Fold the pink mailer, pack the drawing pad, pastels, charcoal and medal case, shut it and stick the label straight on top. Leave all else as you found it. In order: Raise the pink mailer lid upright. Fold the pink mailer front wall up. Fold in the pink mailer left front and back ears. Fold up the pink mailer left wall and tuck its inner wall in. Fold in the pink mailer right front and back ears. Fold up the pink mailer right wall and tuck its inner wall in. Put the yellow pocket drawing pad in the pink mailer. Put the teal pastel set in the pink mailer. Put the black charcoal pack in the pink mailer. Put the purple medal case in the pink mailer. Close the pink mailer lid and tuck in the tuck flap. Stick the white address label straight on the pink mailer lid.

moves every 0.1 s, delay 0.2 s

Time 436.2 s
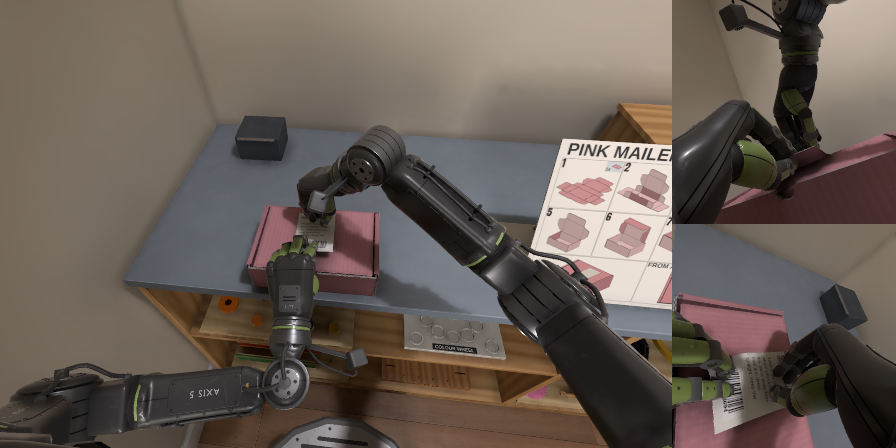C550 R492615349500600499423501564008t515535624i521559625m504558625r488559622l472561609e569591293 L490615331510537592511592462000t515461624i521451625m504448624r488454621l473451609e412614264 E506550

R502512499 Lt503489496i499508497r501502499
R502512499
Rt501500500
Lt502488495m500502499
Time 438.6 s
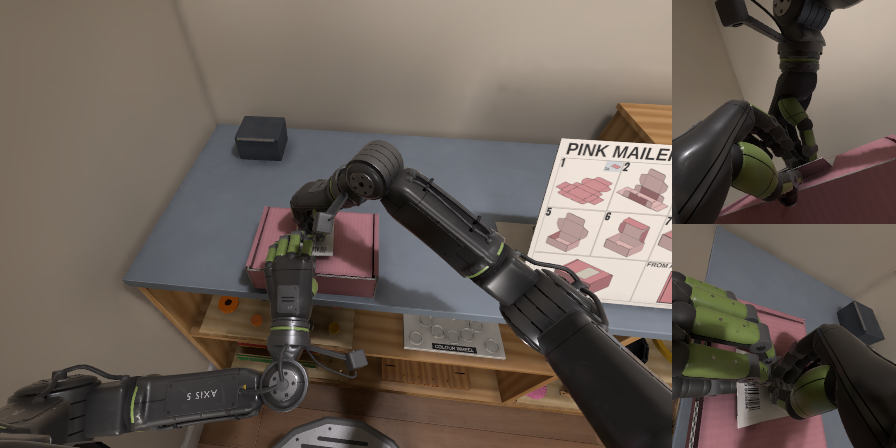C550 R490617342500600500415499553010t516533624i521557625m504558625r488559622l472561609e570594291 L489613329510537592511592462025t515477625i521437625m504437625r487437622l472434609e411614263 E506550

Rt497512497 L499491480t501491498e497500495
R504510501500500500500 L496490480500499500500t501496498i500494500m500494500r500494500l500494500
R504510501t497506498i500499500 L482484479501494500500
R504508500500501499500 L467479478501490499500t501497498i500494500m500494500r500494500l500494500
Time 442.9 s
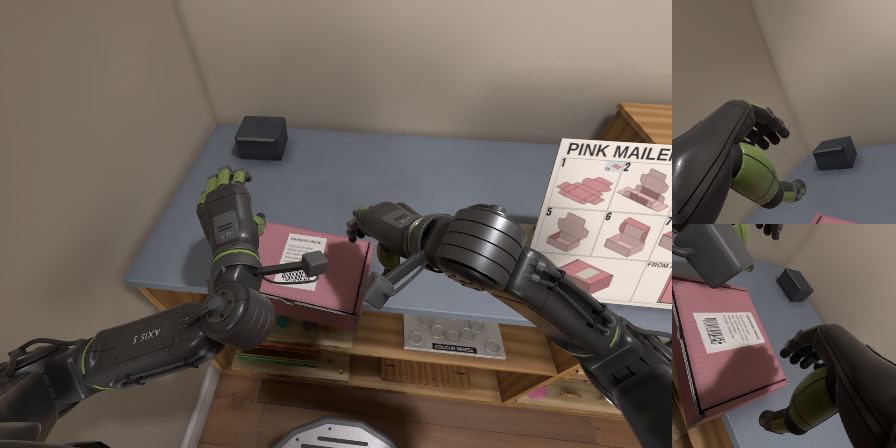C550 R513602317491598517450480585072t515504624i521590625m504590625r488591622l473590609e592601275 L466590341497561579537574444055t515488624i521418625m504418625r487418622l472415610e406607272 E506550

R460516485513500507500t500491499i500506500m500510500r500509500l500508496 L499486506492501494500
R461520489513499507500i500505499m500506500l500505497 L500495501
R465525497512501506500t500494499i500506499m500506500r500506500l500505497
R472528505510502505500m500503500
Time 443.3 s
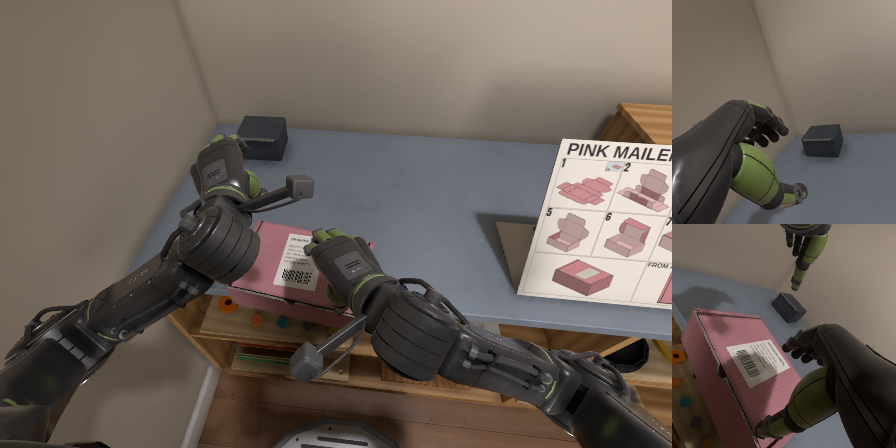C550 R495608310482592534457461582092t515493624i521600626m504600625r488601622l472599605e580612269 L466583347508574567546557432062t515491624i521415625m504415625r487414622l472412609e411604281 E506550

R486518514506501503500l500501500
R499506521e503495508 L501499500
R505500524l499500500e506491513
R505499523l500501500e505492511
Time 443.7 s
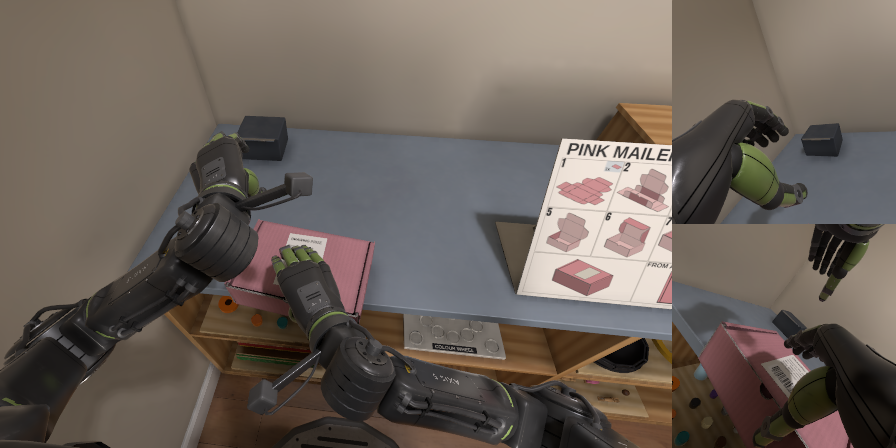C550 R482618312476585547462447576096t515487623i521606624m504606625r488607622l472604602e574618262 L466583347508574567546557432062t515491624i521415625m504415625r487414622l472412609e412604281 E506550

R504499523e503493510
R504500523t500502501e503493510
R504500523e503493510
R504498520
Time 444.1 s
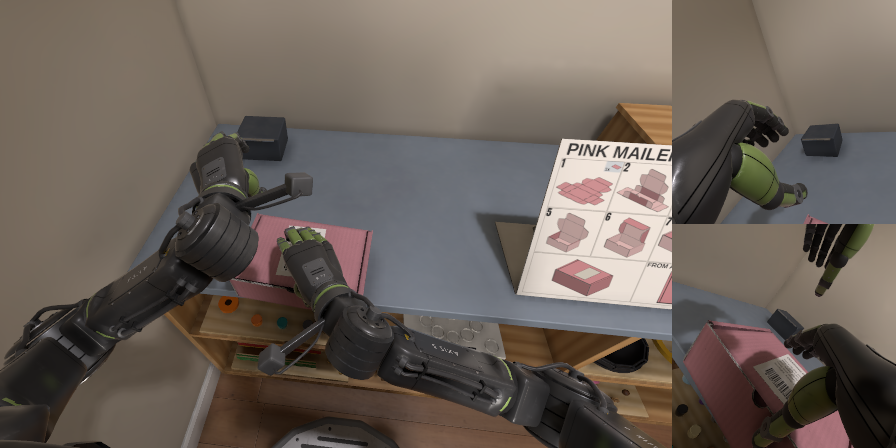C550 R484618323476585547462447576096t515486622i521606624m504606625r488607622l472604602e576614267 L466583347508574567546557432062t515491624i521415625m504415625r487414622l472412609e411604281 E506550

R502489505t499502501
R500477492i500492501m500494499r500494500l500496502
R500468490501494500500t499500500i500491501m500490500r500490500
R501466496500490500500i500493501m500495500r500495500l499496502
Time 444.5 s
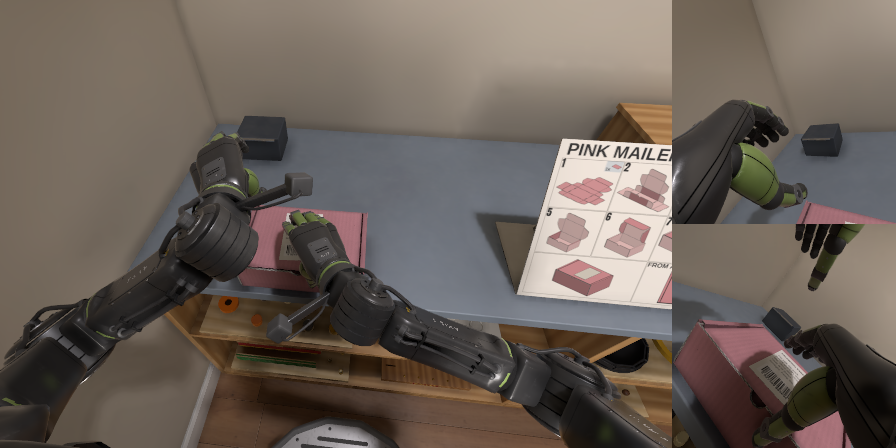C550 R485616330476585547462447576096t515488623i521606624m504606625r488607622l473603603e577612270 L466583347508574567546557432062t515491624i521415625m504415625r487414622l472412609e411604281 E506550

R502478500500493500500t500503501i500499500r500496499
R501492499500497500500t501514503i500495501m500498500l499501500
Rt500504501i500499500r500498500
Rt500504500
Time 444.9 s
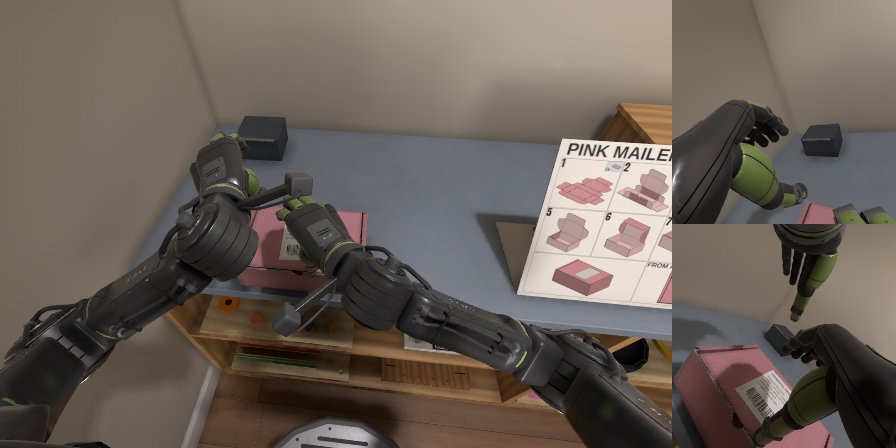C550 R485604328472585545455447572094t515489623i521597626m504599625r488598622l473595607e579607276 L466583347508574567546557432062t515491624i521415625m504415625r487414622l472412609e411604281 E506550

Rt500504501i500498500m500498500
Rt501520502i499490501m500494500
R502500500t500503500i500499500m500499500
Rt500509500i500497500m500497500
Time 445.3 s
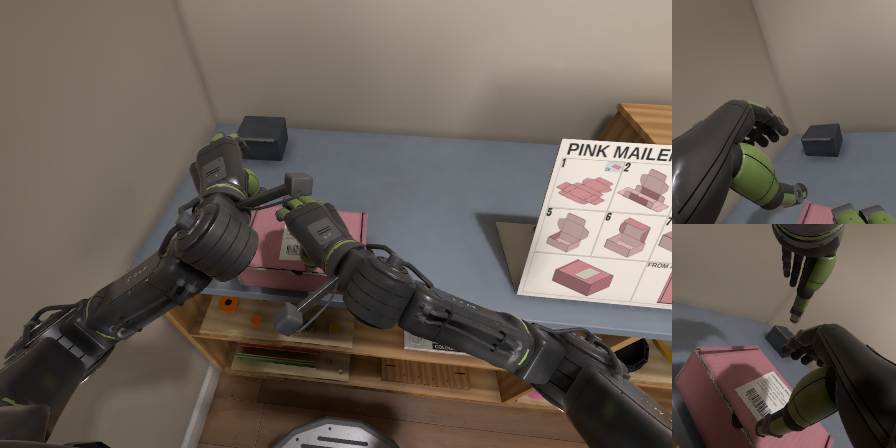C550 R484604328472585545454447571083t515497625i521594626m504596625r488596622l472597606e579607276 L466583347508574567546557432062t515491624i521415625m504415625r487414622l472412609e411604281 E506550

Rt499490498i500507499m500503500
hold
hold
hold
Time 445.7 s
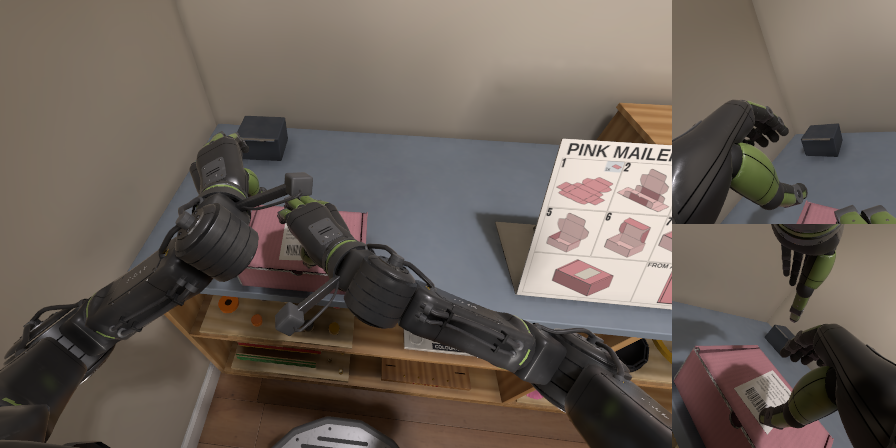C550 R485604328472585545454447571071t515506626i521591626m504593625r488596622l472597606e579607276 L466583347508574567546557432062t515491624i521415625m504415625r487414622l472412609e411604281 E506550

R501503502496495497500t501509500i500490500m500495500r500490500l501491503e506488511
R500507505491490493500t501510500i500488500m500489500r500489500
R500509507490488491500t500510500i500489500m500488500r500489500l500491502
R500509507490487491500t500509500i500489500m500488500r500488500l500486501
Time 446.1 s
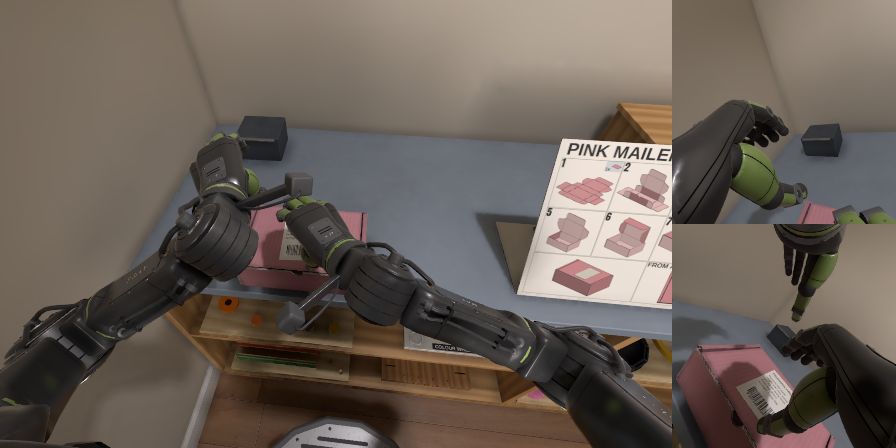C550 R485605328472587542451450571078t515501625i521593626m504594625r488594622l472595607e580605278 L466583347508574567546557432062t515491624i521415625m504415625r487414622l472412609e411604281 E506550

R500508506489487491500t500509500i500488500m500488500r500488500l500488500
R500508505490488492500t500509500i500488500m500488500r500488500l500489500
R497511504492490493500t500509500i500487500m500488500r500487500l500490500
R495515502494493494500t500510500i500487500m500488500r500487500l500489500
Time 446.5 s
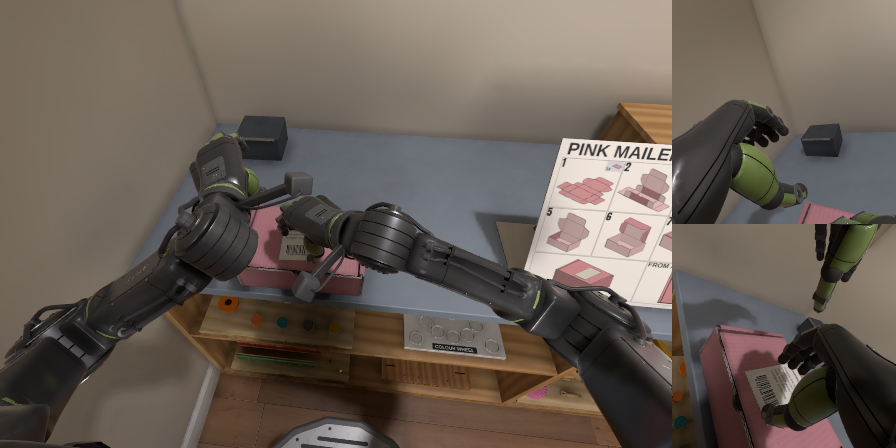C550 R485610331479595522432470566049t515514625i521576626m504578625r488577622l473577610e583594286 L466583347508574567546557432062t515491624i521415625m504415625r487414622l472412609e411604281 E506550

R497513500496496496500t500511500i500494500m500488500r500494500l500489500
R499511499t500512500i500494500m500494500r500494499l500494500
R500509498t500504499i500496499m500499499l500497500
R502511498t501509497i500493498m500497499r500497500
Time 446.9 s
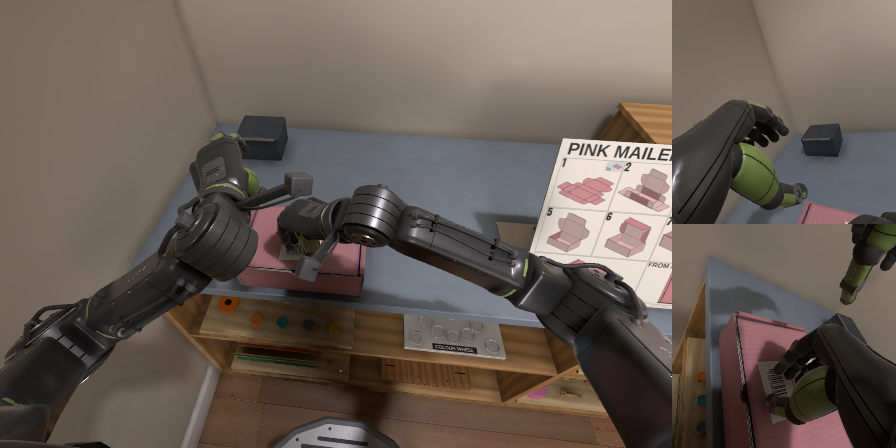C550 R483616332486598511422483560021t515526625i521562626m504562626r488562622l472564610e580590290 L466583347508574567546557432062t515491624i521415625m504415625r487414622l472412609e411604281 E506550

R501512500t501510497i500494498m500496499
Rt502509498m500496499
R499509501t501508498i500497499
Rt501504499m500498499
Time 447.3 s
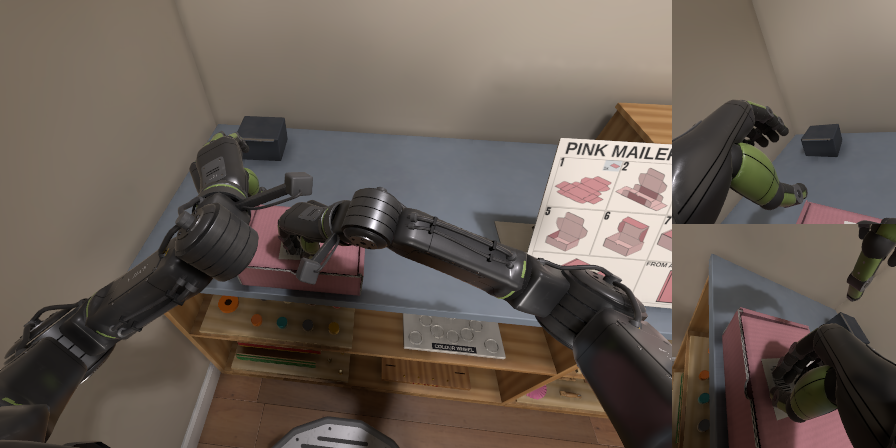C550 R483618332486598511422483560007t515534623i521555624m504558625r488559622l472561610e580591291 L466582347508574567546557432062t515491624i521415625m504415625r487414622l472412609e411604282 E506550

Rt500503499i500498499
Rt500503499i500497499
R501503500
R507490501t500500501i499500500m500501501r500501500l500501500
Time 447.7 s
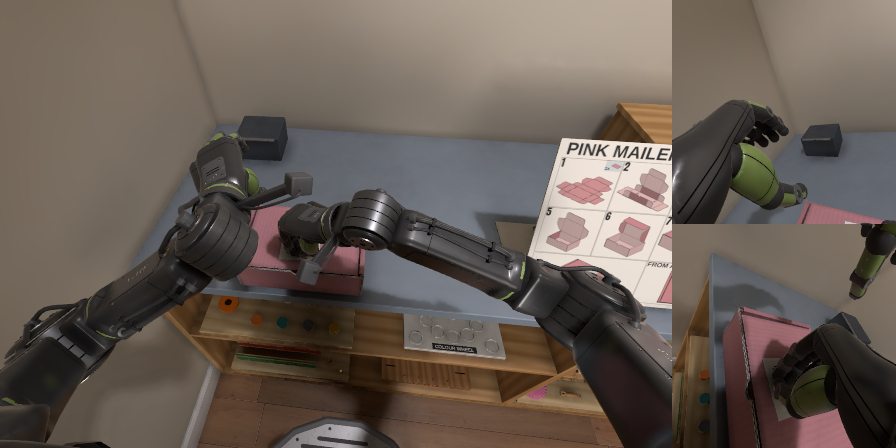C550 R483618332486598510422483560000t516543620i521553624m504555623r488559622l472561610e580591290 L466583347508574567546557432062t515491624i521415625m504415625r487414622l472412609e411604282 E506550

R515476501t499491503i500508501m500508502r500506500l500505500
R525473500501503500500t499482504i500516502m500514502r500509500l500511500
R534481499501505500500t499488503i500510502m500508501r500505500l500505500
R537486498500505500500t500482501i500516500m500515500r500511500l501512500
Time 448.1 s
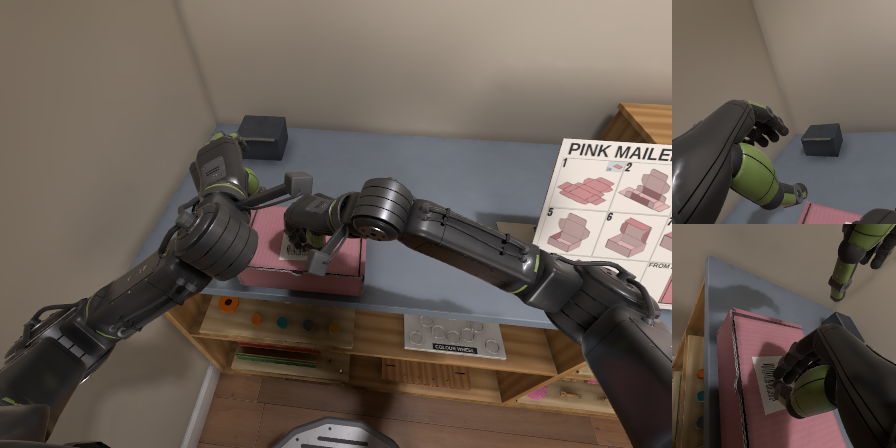C551 R488612332486599511422483561007t515538622i521558624m504560625r488563622l472565610e583589290 L466583347508574567546557432062t515491624i521415625m504415625r487414622l472412609e412604281 E506550

R536487499500505500500t500495500i500504500m500504500r500504500l500503500
R535487500500505500500t500486500i500513500m500513500r500514500l500513499e528488489
R536487499499505500500t500496500i500503500m500503500r500505500l500504499
R542488498500506500500t500486500i500514500m500514500r500514500l500513499
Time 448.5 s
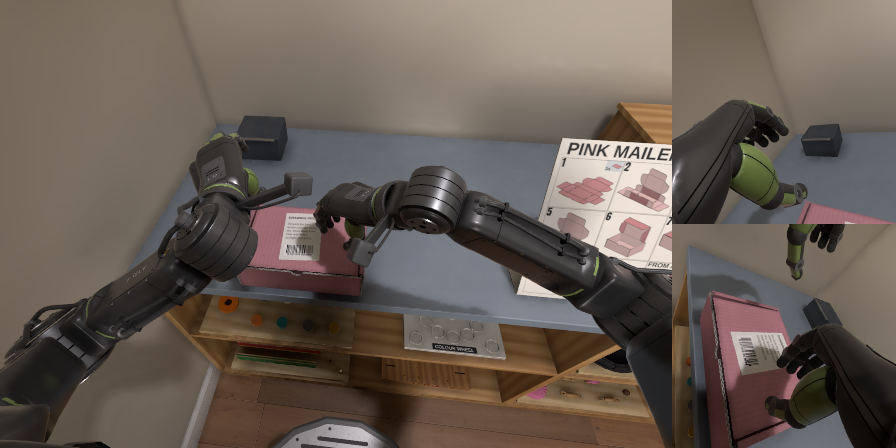C550 R503606332487598512428482567037t515521624i521573626m504573625r488572622l472575610e594585286 L466583347508574567546557432062t515491624i521415625m504415625r487414622l472412609e411604281 E506550

R547490496500506500500t500496500i500503500m500503500r500503500l500505500 Lt500506500i500495500m500494500r500494500l500495498
R550490494500505500500t500487500i500513500m500513500r500513499l501509499 Lt500518499i500483500m500482500r500483500l500489496
R546491494500505500500t500479499i500521499m500521500r500521499l500514495 Lt501519498m500481500r500483500l500486493
R528495497t500479498i500521498m500521499r500518500l500514494 Lm500487500l499489495
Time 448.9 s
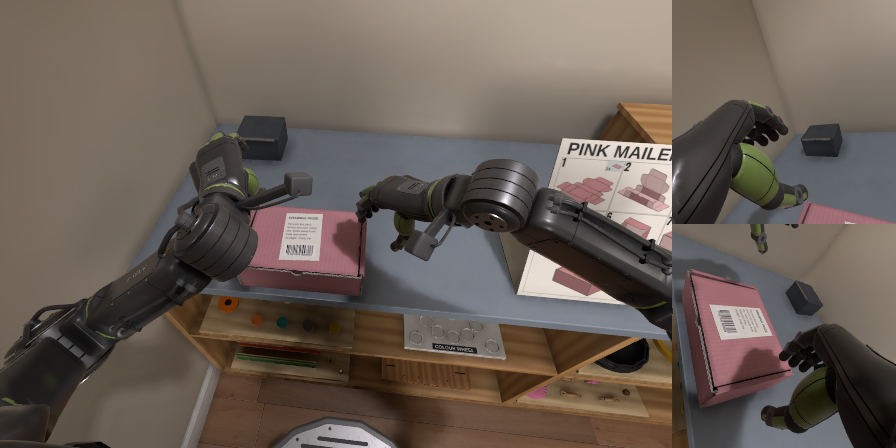C550 R523601331488598513434482573059t515510625i521583626m504584626r488584622l472587609e609580277 L466583347508574567546557432069t515495625i521411625m504411625r487410622l472409608e411604281 E506550

R509498499499501499500m500512499l499511495 Li500495499r500494499
Ri500502499r500505500 Lt500502500l500499500
Rl500502499 Ll501500500
Ll501500500
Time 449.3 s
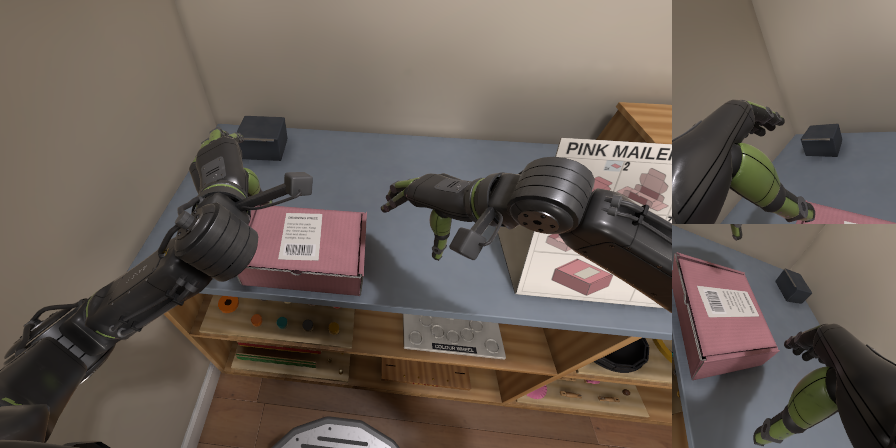C550 R533600331489598513437483575096t515489623i521605624m504606625r488604622l472603603e617577269 L466583347508574567546557432096t515512623i521395625m504394625r487394622l472396602e411604281 E506550

Ll500499500
R499498498 L500498498
hold
hold
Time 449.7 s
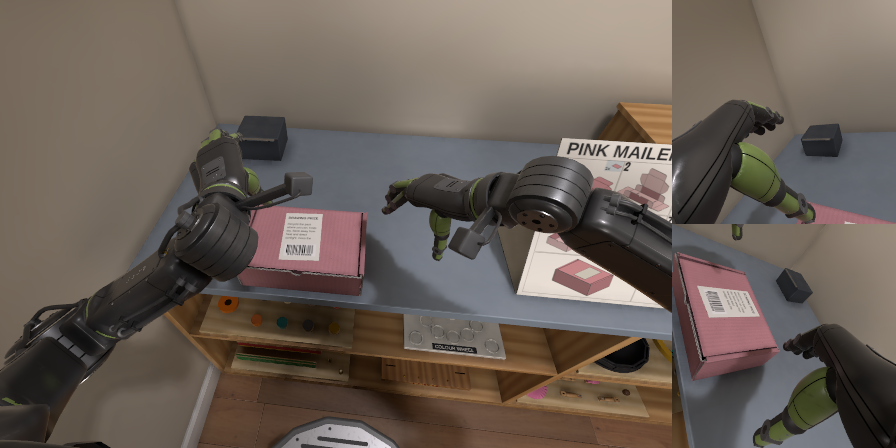C550 R533600330489599513437483575096t515488623i521601626m504606625r488607622l472604602e617577269 L466583347508574567546557432096t515512623i521394624m504394625r487393621l473396603e411604281 E506550

hold
hold
hold
hold
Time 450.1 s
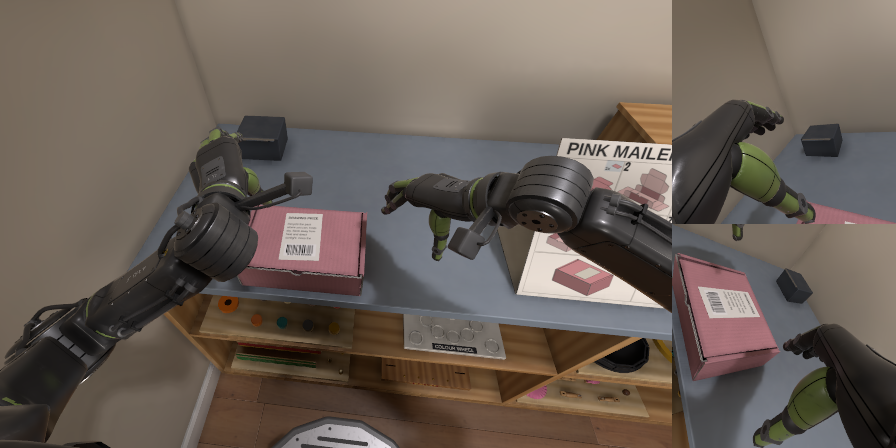C550 R533600330489599513436483575096t515488623i521601626m504606625r488607622l472604602e617577270 L466582347508574567546557432096t515512623i521394624m504394625r487393621l473397603e411604281 E506550

hold
hold
hold
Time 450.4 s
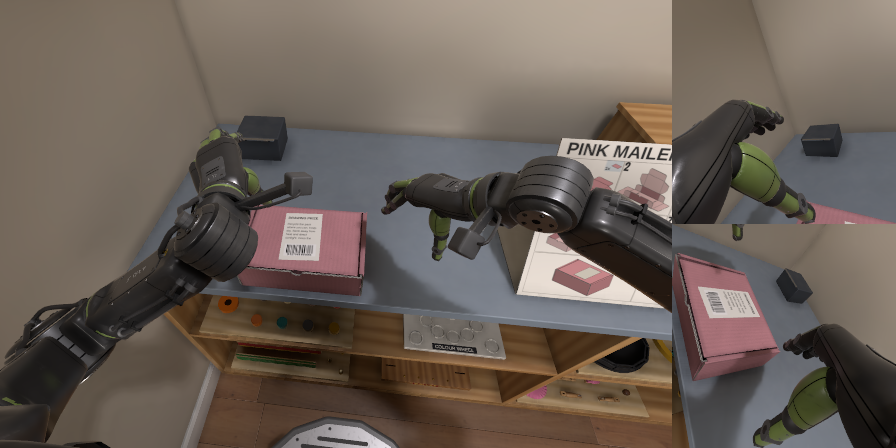C550 R533600330489599513436483575096t515488623i521601626m504606625r488607622l472604602e617577270 L466582347508574567546557432096t515512623i521394624m504394625r487393621l473397603e411604281 E506550

hold
hold
hold
hold
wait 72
done
